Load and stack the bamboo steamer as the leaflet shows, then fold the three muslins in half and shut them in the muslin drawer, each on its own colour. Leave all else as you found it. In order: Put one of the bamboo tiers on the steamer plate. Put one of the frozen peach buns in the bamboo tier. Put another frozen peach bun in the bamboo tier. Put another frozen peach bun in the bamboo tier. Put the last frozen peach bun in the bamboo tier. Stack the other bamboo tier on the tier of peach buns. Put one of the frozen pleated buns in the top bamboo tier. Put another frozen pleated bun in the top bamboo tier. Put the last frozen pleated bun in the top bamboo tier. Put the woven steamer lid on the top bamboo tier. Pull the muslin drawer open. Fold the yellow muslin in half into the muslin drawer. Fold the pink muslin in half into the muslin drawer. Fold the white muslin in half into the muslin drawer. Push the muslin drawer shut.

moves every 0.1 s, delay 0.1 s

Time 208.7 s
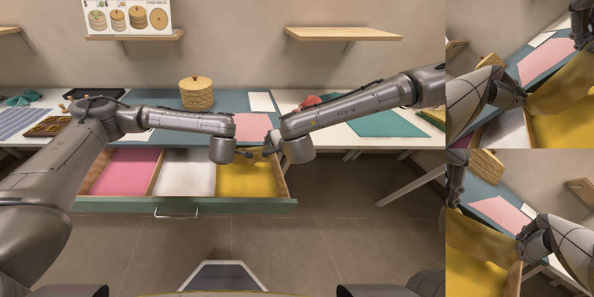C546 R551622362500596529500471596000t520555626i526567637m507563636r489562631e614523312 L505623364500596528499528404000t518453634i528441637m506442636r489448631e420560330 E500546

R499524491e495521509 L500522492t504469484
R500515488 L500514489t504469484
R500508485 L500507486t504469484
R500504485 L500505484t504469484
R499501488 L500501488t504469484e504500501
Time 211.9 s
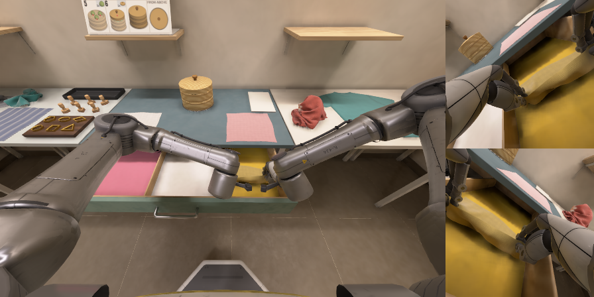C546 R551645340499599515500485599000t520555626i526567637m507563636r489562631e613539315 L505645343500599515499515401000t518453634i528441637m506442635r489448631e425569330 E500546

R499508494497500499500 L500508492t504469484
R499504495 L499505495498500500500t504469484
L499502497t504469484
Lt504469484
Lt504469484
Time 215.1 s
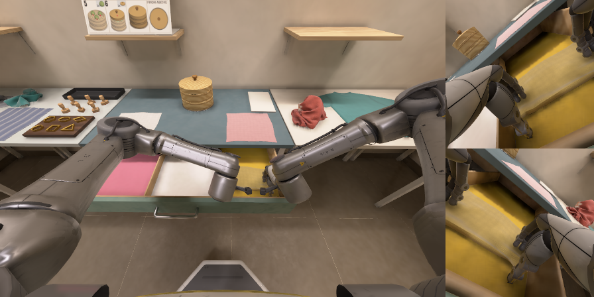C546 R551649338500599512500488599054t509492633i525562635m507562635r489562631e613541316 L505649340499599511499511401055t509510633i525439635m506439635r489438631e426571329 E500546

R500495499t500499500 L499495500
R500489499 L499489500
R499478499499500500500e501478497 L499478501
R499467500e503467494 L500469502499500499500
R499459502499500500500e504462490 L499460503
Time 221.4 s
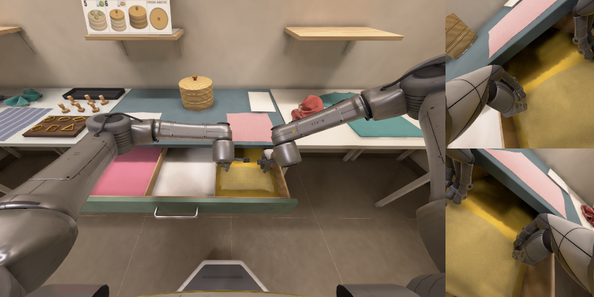C546 R552647356499600494500506600009t517538634i525563636m507563635r489564631e608530318 L506648360500600493500493400009t516462634i525437635m506436635r489436631e422568329 E500546

R499505499 L499505498
R499508499 L499508498
R499508499 L499508498
R500506499 L500506499
R500504498 L500503499
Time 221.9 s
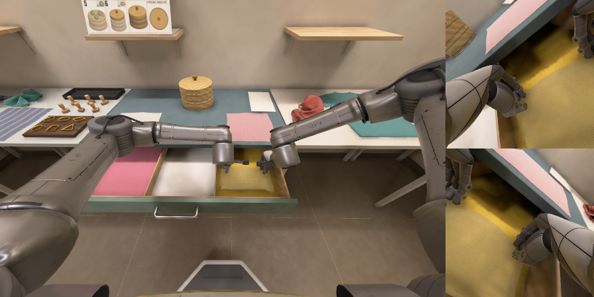C546 R551650356499600494500506600009t517538634i525563636m507563635r489564631e607533318 L505651360500600493500493400009t516462634i525437635m506436635r489436631e422570329 E500546

hold
R500503498
hold
Lm500500501
R500503498498500499500 Li501498501
R500502498 L500502498499500501500
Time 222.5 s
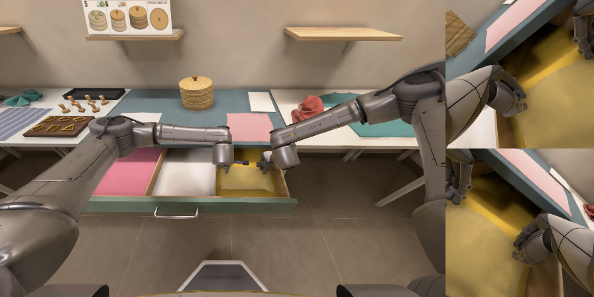C546 R551651357499600495500505600008t517538634i525562635m507563635r489564631e607533319 L506651360500600494500494400008t516462634i525438635m506437635r489436631e422570329 E500546

R500502498497500500500i500502501 L500502498498500501500
R500501497497500500500 L500501497496500500500
R500500496496500500500 L500501496495500500500
R500500495495500500500 L500502495495500500500i500498501m500499500
R500500493495500500500 L500502492i500498501
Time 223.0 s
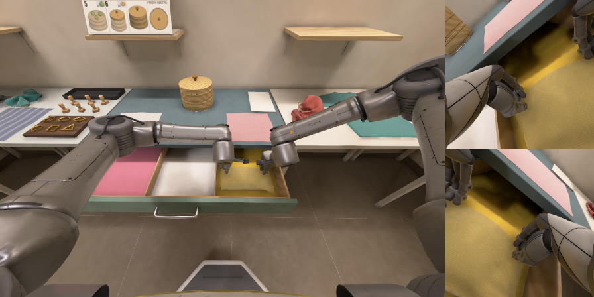C546 R551650356499599490500510599009t517538634i525563636m507563635r489564631e606532319 L506651359500599489500489401009t516462634i525437635m506437635r489436631e422570329 E500546

R500500489 L499502488498501500500m500499500
R499500486 L498502485i500498501
R499501484 L498502484i500498501
R500501486e500501500 L499503485
R501501489e500500500 L499503488
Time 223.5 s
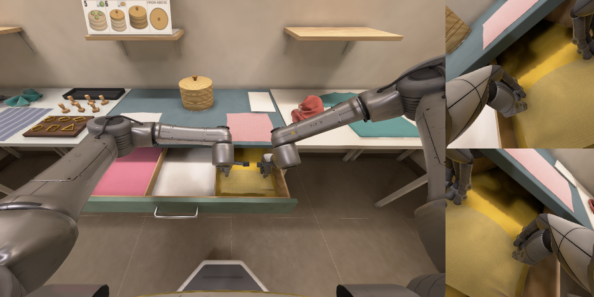C546 R551650350499599487500513599009t517538634i525563636m507563635r489564631e607531319 L505650354500599487499487401010t516462634i525436636m506436635r489436631e421570329 E500546

R501501493i500501499e498500501 L499503492m500501500
Re499501501
Li501499500
R500500499r500499500
Rt500504499i500498500m500499500r500495500
R500499499t501508497i499496499m500498499 L499502498i500498500
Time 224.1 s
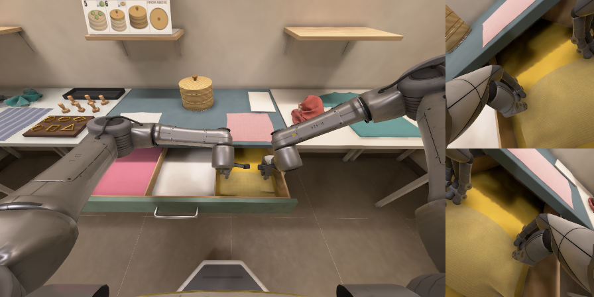C546 R551650348499599487500513599009t517538634i525564635m507563635r489563631e607531318 L505651352500599487499487401009t516462634i525437635m506437635r489436631e421570329 E500546

R500496499t501509497i499496499m500498499 L499498498
R500491499501500500500t500505498 L498493498500500501500
R499480499503500500500t499502500i500499500 L498482498502500501500
R498471498504500499500t499500500 L499471498503500500500i500501500
R498461499504500499500t498492503i501503501m500502501r500505500 L500460498503500500500
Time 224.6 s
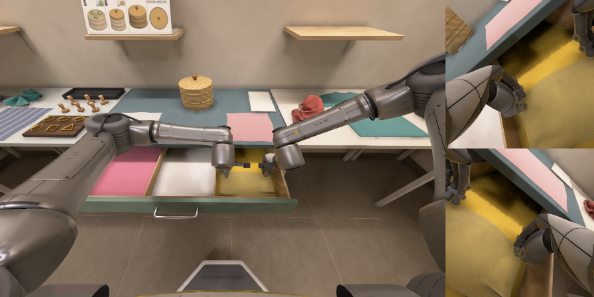C546 R551645348499599489500511599000t518546632i524560634m507561634r489559631e608528317 L505646351499599489499489401010t516462634i525435635m506437635r489436631e421568329 E500546

R499455500504500500500 L500455499504500500500e498477503
R501452503505500500500m500502501 L500452503505500500500
R503452505505500500500i500501501e508467481 L501453506504500500500
R504457508504500500500t500499500e505469482 L502457510504500501500
R504462512503500500500e504475484 L502462513504500501500
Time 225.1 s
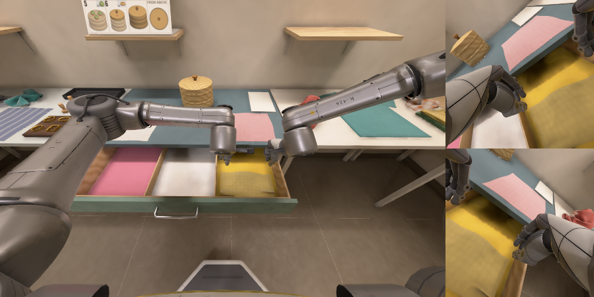C546 R552622350499600498500502600008t517539634i525563635m507563635r489564631e613513309 L505623353500600496499496400009t516462634i525437635m506437635r489436631e419555331 E500546

R505470520502500499500 L503469521503500500500
R505475530502500499500 L504475529502500500500
R505480540502500500500 L505481538
R505483547 L507484544502500500500
R507488549501500500500 L506487546
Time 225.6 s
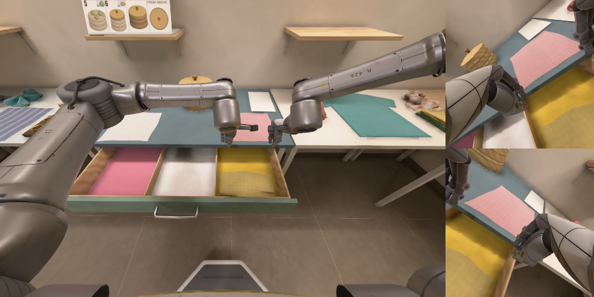C546 R555608368500600501500499600009t516538634i525563636m507563635r489564631e613504304 L508609371499600500499500400009t516462634i525437635m506437635r489436631e423545332 E500546

R510492548502500500500e489505511 L505490545502500499500
R510496546 L504494543
R507499545 L503497542
R505501543 L503501543
R505502542 L504504543
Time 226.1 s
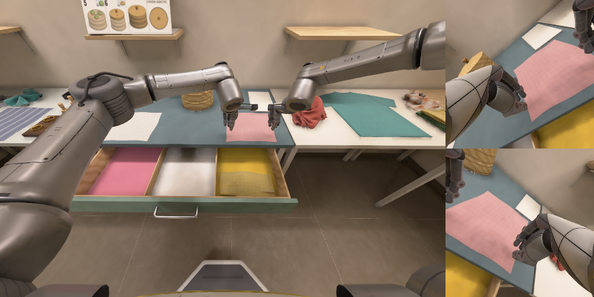C546 R560606392500600502500498600009t516538634i525563636m507563635r489564631e608508310 L511606393499600501499501400009t516462634i525437635m506437635r489436631e430545333 E500546

R504504541 L505507543
R503507540 L505508542
R503509537502501500500 L503510539
R503511532 L502511536
R500509524 L501509527
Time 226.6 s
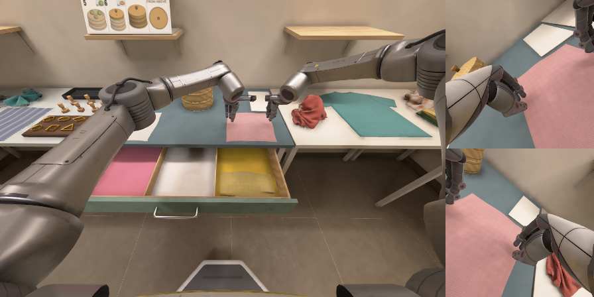C546 R562609410500600502501498600009t516538634i525563636m507563635r489564631e603518317 L513610412499600500499500400009t516462634i525437635m506437635r489436631e441549333 E500546

R499506515 L501506516502501500500
R499502506 L500503507
L499501501502500500500
hold
R498499499500500500500
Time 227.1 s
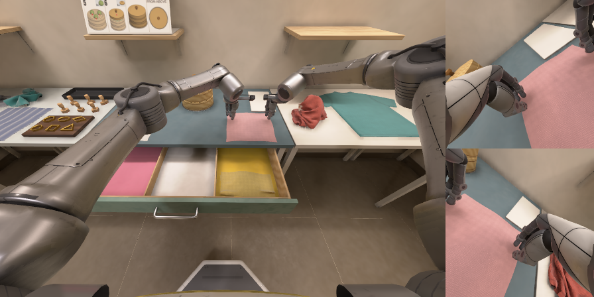C546 R562611417500600503501497600009t516538634i525563636m507563635r489564631e601525320 L514613419499600502499502400009t516462634i525437635m506437635r489436631e448551333 E500546

hold
hold
Lt499506500i500502500m500501500r500502500
R499499498 Lt497516500
Lt496526501m500501500
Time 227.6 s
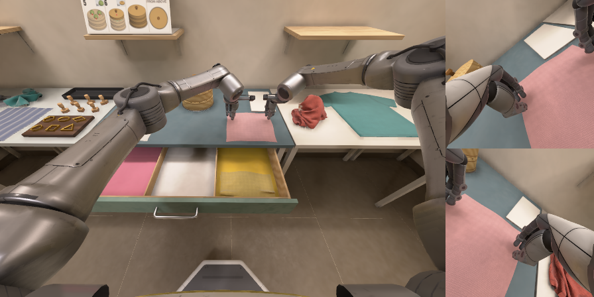C546 R562611417500600503501497600009t516538634i525563636m507563635r489564631e600525320 L514613419499600502499502400012t516465635i525437635m506438635r489437631e448551333 E500546

Lt495528501
Lt496522500
Lt497517499
Lt498515498
Lt498515496
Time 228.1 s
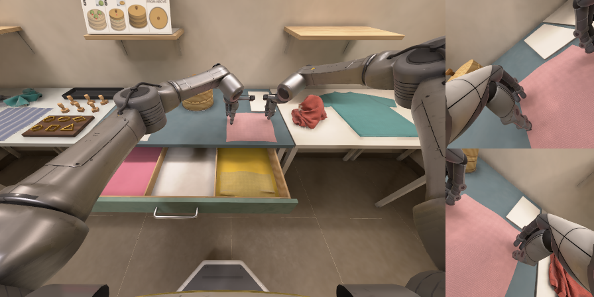C546 R562611417500600503501497600009t516538634i525563636m507563635r489564631e600525320 L514613419499600502499502400050t510504635i525438635m506438635r489438631e448551333 E500546

Lt498512496
hold
hold
Rt497484500i500498500m500498500r500498500
Rt496477501
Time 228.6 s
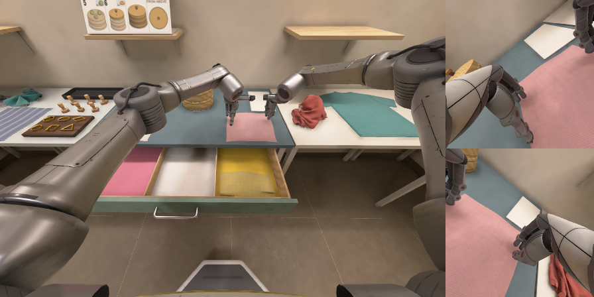C546 R562611417500600503501497600012t516535634i525563636m507563635r489563631e600525320 L514613419499600502499502400062t508516631i525438635m506438635r489438631e448551333 E500546

Rt495470501m500499500
Rt496477500
Rt497482499
Rt498486498
Rt498489498
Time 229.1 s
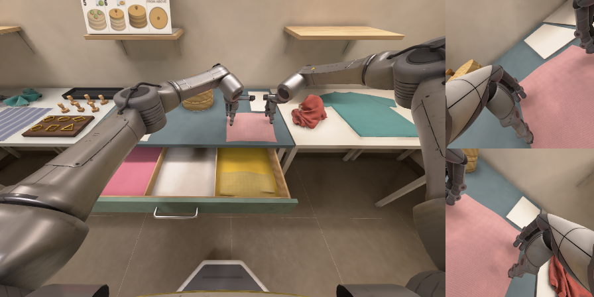C546 R562611417500600503501497600045t510500635i525561636m507561635r489562631e600525320 L514613419499600502499502400062t508516631i525438635m506438635r489438631e448551333 E500546

Rt499490498
Rt499491498
Rt499492497
hold
hold
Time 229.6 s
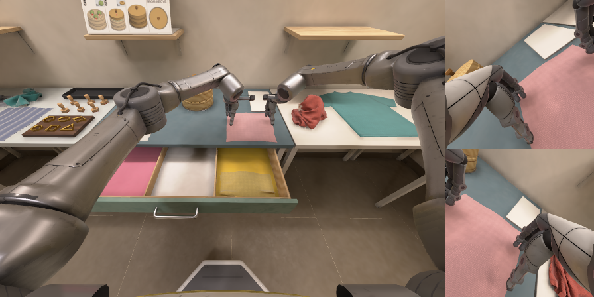C546 R562611417500600503501497600061t508484631i525561636m507562635r489562631e600525320 L514613419499600502499502400062t508517631i525438635m506438635r489438631e448551333 E500546

R499501499 L499501499
R499505500 L499505499
R499510502 L499510500
R499514503t500501501 L498513501501500499500
R499515502501500500500e493511505 L499514500
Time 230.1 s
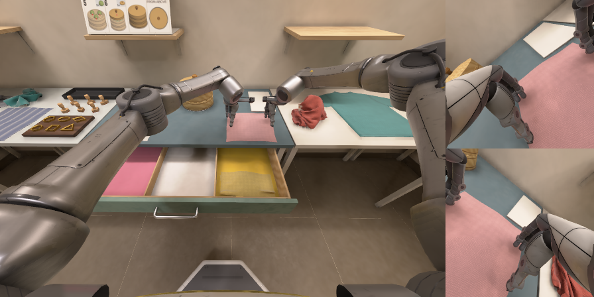C546 R562615418500600503501497600061t508484630i525561636m507562635r489562631e600527321 L514616420499600502499502400062t508517631i525438635m506438635r489438631e449553333 E500546

R500514499t500500501 L499513499
R499510498t500499500 L500509498
R500509498 L499506499
R499505499 L500503499
R499502499 L499502499
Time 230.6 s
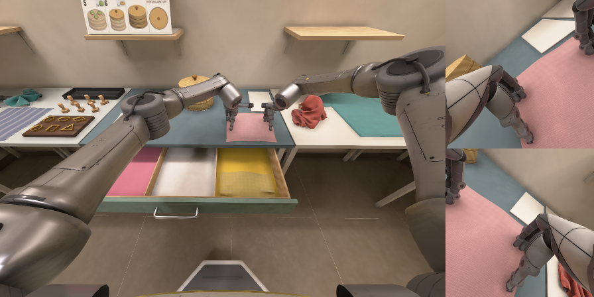C546 R562621418500600504501496600062t508483631i525561636m507561635r489562631e598531323 L514622420500600503499503400062t508517631i525439635m506439635r489438631e450556333 E500546

R499502499
hold
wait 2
Lt502486503
Lt503482504
Lt503482503
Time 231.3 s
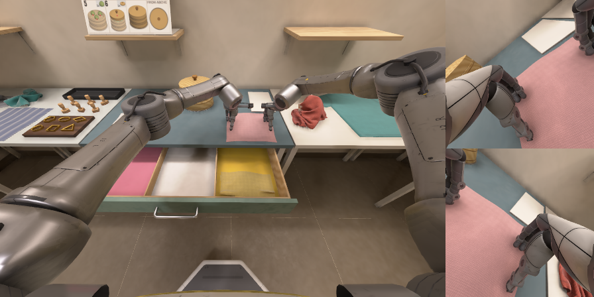C546 R562621419500600504501496600061t508483631i524560635m507561635r489562631e598531323 L514622421500600503499503400053t509508633i525439635m506439635r489438631e450556333 E500546

Lt503482502
Lt503481501
Lt504477500
Lt505472499
Lt506468497
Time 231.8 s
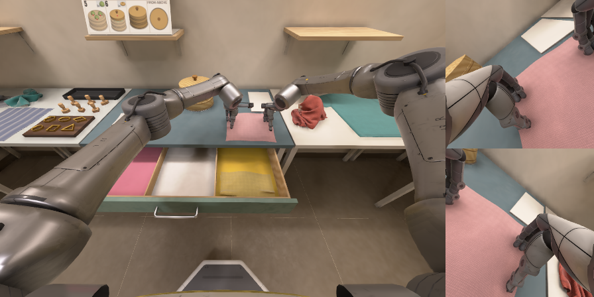C546 R562621419500600504501496600061t508483631i524561635m507561635r489562631e598531323 L514621420500600502499502400035t512490634i525438635m506438635r489438631e450556333 E500546

Lt505469495
Lt504477495
Lt500500499
Lt497517503
Lt497519504
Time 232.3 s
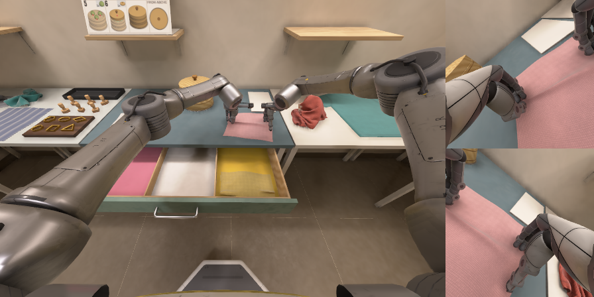C546 R562621419500600504501496600061t508483631i524560635m507561635r489562631e598531323 L514622421500600503499503400008t516464631i525440635m506440635r489438631e450556333 E500546

Lt498514502
Lt498512501
Lt497516500
Lt497517500
hold
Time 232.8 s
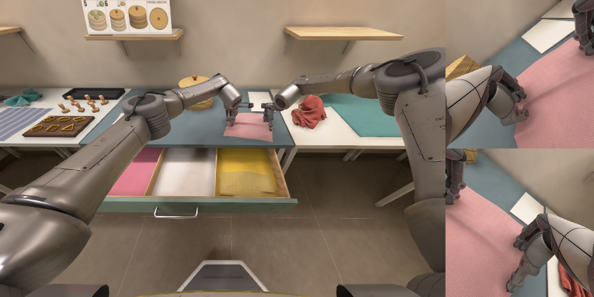C546 R562621419500600504501496600061t508483631i524560635m507561635r489562631e598531323 L514622421500600503499503400026t513481632i525439635m506439635r489438631e450556333 E500546

Lt498513500
Lt498513501
Lt498509502
Lt499502502
Lt500499502
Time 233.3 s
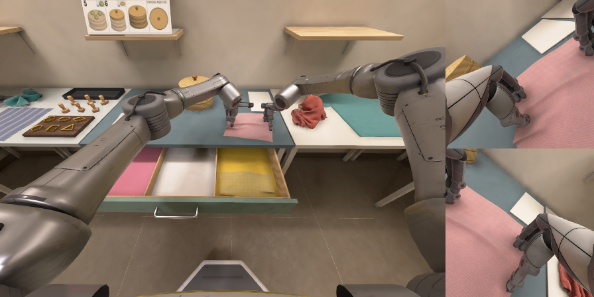C546 R562621419500600504501496600061t508483631i524560635m507561635r489562631e598531323 L514621421500600503499503400032t512487634i525439635m506439635r489438631e450556333 E500546

Lt500497502
Rt502512503 Lt501496501
hold
Rt501509502 Lt500500499
Lt500503498
